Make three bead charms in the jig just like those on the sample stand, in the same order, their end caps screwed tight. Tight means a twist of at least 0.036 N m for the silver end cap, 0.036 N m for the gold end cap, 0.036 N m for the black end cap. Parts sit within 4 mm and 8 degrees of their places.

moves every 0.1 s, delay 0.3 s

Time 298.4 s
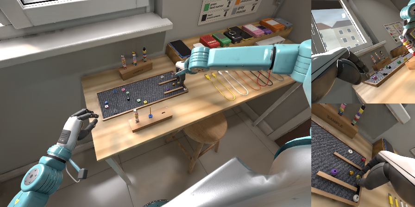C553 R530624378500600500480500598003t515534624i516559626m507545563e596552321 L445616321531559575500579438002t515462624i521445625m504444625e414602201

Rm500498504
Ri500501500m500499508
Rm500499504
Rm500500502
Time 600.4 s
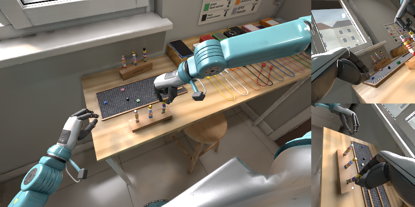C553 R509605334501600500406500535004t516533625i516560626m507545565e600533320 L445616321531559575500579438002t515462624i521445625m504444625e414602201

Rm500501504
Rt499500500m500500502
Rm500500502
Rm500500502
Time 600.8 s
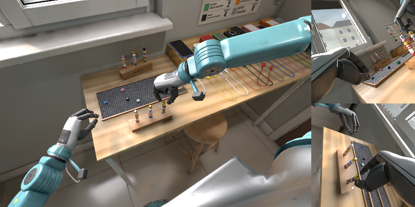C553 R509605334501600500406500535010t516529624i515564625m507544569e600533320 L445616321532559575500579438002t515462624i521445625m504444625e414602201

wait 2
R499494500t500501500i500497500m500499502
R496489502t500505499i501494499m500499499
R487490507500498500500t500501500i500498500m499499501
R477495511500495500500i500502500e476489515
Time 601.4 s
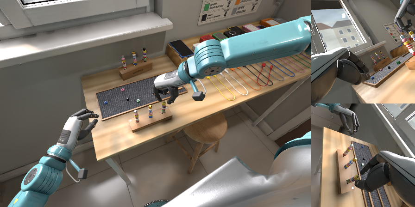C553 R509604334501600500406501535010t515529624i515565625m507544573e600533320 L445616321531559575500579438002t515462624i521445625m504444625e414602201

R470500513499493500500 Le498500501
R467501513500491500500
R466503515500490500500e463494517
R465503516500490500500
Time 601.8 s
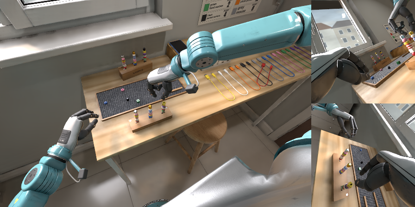C553 R499603338501600500404501530007t515531624i515562625m506543574e592532325 L442617320530559575501579438002t515462624i521445625m504444625e413603200

R466507516500491501500
R467511516500492501500
R469515516500492501500
R471518515500493500500
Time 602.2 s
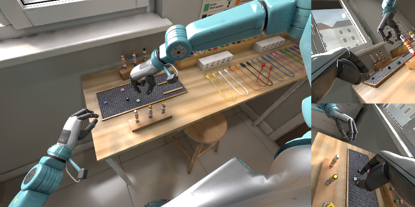C553 R485604344501600500401501516008t515531624i516563625m506543574e577529332 L442617320530559575501579438002t515462624i521445625m504444625e413603200

R474523513500493500500
R478526511501494501500
R487528508501496501500e481521501
R494527505
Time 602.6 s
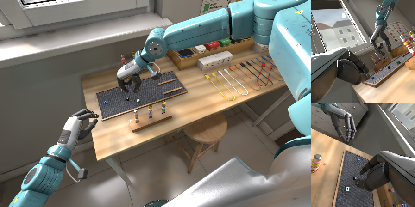C553 R473610349501600499400501506008t515531624i516563625m506543574e562534336 L442617320530559575501579438002t515462624i521445625m504444625e413603200

R497521502500499500500
R498513501
R500506501
R500502501
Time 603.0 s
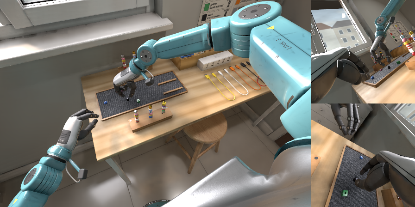C553 R470620352501600499400501501008t515531624i516563625m506543574e557542335 L445616320531559575500578438002t515462624i521445625m504444625e414602201

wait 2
R501502499
R502503499
R502504500
R502504501
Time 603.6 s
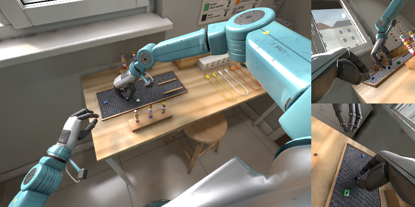C553 R470623353500600499400500501008t515531624i516563625m506543574e555545334 L445616321531559575500579438002t515462624i521445625m504444625e414602201

R501503501
R500501500
hold
Rt500502500i500498500
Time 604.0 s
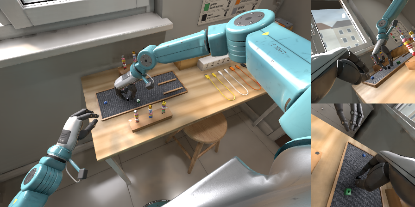C553 R471624353501600499400501501008t515531624i516563625m506543574e556545334 L445616321532559575500579438002t515462624i521445625m504444625e414602201

Rt500504500i500496500
hold
Rt500503500i500495500
Rt500503500i501496500
Rt500499500i500499500
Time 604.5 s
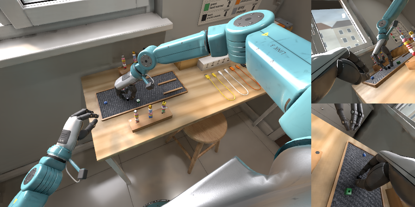C553 R471624353500600499400500501005t515532624i516562625m506543574e556546334 L445616321532559575500579438002t515462624i521445625m504444625e414602201

Rt500503499i500497499m500500499
Rt501506498i501494498m501500497
hold
Rt500506498i501494498m500500497
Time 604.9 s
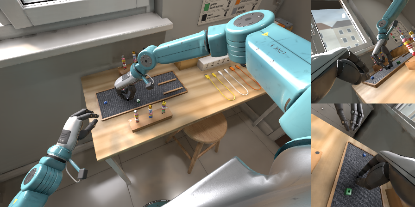C553 R471624353500600499400500501002t515534624i516559626m506543574e556546334 L445616321532559575500579438002t515462624i521445625m504444625e414602201

Rm500500497
Rt500506499m500500497
Rm500500497
hold
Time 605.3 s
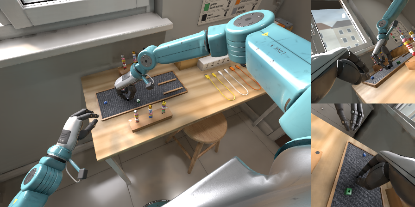C553 R471624353500600499400500501001t516535624i516558625m507543571e556546334 L445616321532559575500579438002t515462624i521445625m504444625e414602201

R500498500m500500497
R500496500
R500493500
R500491500t501506498m500501499
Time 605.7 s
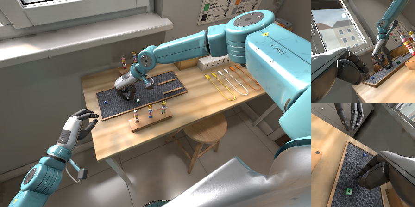C553 R471624353500600499400500501001t515535624i516558625m506544568e556546334 L445616321531559575500579438002t515462624i521445625m504444625e414602201

R499491499
R499492499
R500494500
hold
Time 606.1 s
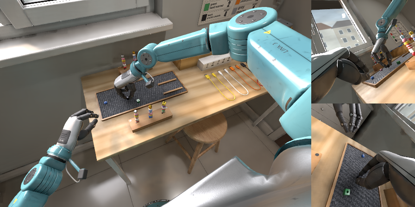C553 R471622353500600499400500501001t515535624i516558625m507544565e556544334 L445616321532559575500579438002t515462624i521445625m504444625e414602201

R500499500
hold
hold
R502495499
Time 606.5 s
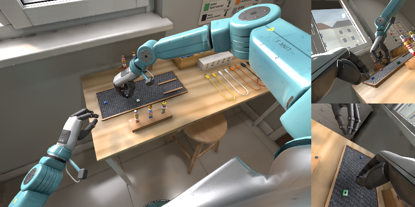C553 R471619352500600499400500501001t516535624i516558625m507545565e557543334 L445616321532559575500579438002t515462624i521445625m504444625e414602201

R505489497500501500500
R509484495500502500500
R513481493500503500500e516480500
R517477491500504500500
R520475489500505500500
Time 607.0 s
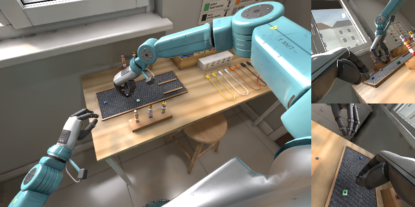C553 R472617352500600499400500501001t516535624i516558625m507545565e558541335 L446616320532559575500579438002t515462624i521445625m504444625e414602201

R523477488500505500500
R526481488500506500500
R527484488500507500500
R528487487500507500500
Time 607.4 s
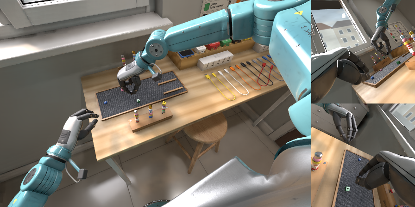C553 R478608348500600500400500507001t516535624i516558625m507545565e567532334 L446615320532559575500579438002t515462624i521445625m504444625e413601200

R528489486500507500500
R528491486499508499500
R528494486499508499500e529498486
R527496486500507500500
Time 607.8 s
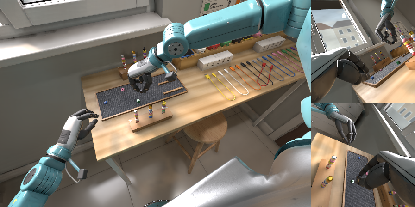C553 R489601343499600501401499516001t516535624i516558625m507545565e580527330 L446615320532559575500579438002t515462624i521445625m504444625e413601200

R525498487500506500500
R521500489500504500500
R515501491500503499500
R510502493
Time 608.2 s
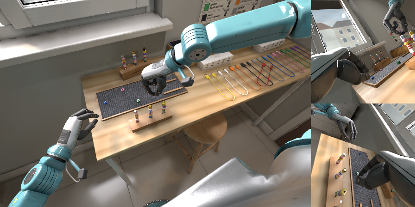C553 R501598337499600501404499527001t516535624i516558625m507545565e593527324 L445616321532559575500579438002t515462624i521445625m504444625e414602201

R506504496
R502506498
R500506500
R499505501
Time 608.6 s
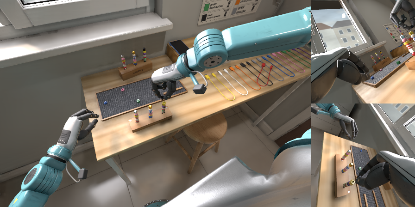C553 R504600334500600501405500530001t516535624i516558625m507545565e597531322 L442617320530559575501579438002t515462624i521445625m504444625e413603200

hold
hold
hold
R501501499
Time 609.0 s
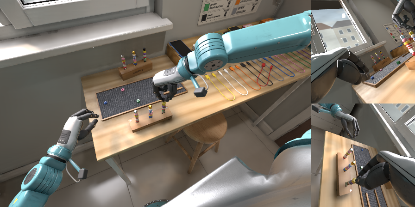C553 R505602334500600501405500530001t516535624i516558625m507545565e597532322 L442617320530559575501579438002t515462624i521445625m504444625e413603200

hold
R502500500
hold
R501500501
hold
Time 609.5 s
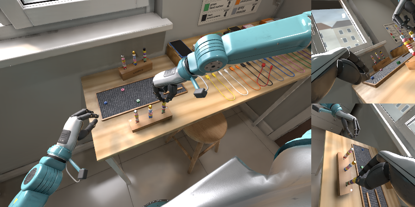C553 R505603334500600501405500530001t516535624i516558625m507545565e597532322 L442617320530559575501579438002t515462624i521445625m504444625e413603200

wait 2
R500501500
R500502500
R501502500
hold
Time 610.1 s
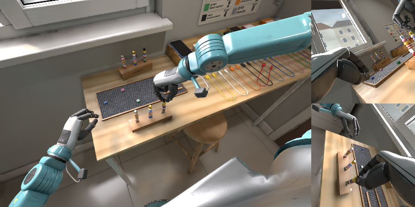C553 R506603334500600501405500530001t516535624i516558625m507545565e598532322 L442617320530559575501579438002t515462624i521445625m504444625e413603200

R500501500
hold
hold
R500500500
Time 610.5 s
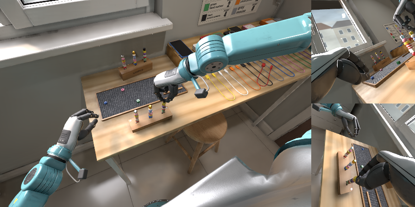C553 R506603334500600501405500530001t516535624i516558625m507545565e598533322 L442617320530559575501579438002t515462624i521445625m504444625e413603200

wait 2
R500501499
hold
R501502500
R501502501
R500503500
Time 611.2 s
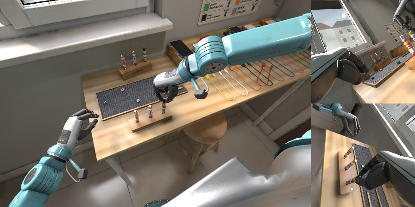C553 R506604334500600501405500530001t516535624i516558625m507545565e598533322 L442617320530559575501579438002t515462624i521445625m504444625e413603200

R499503500
hold
hold
hold
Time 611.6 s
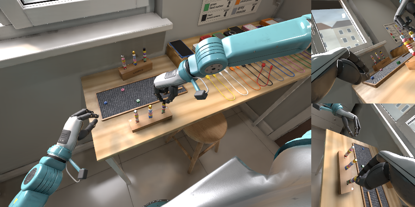C553 R506605334500600501405500530001t516535624i516558625m507545565e598533322 L442617320530559575501579438002t515462624i521445625m504444625e413603200

R500500499500503500500
R500500499500507500500
R500500500500512500500
R500501500500515500500
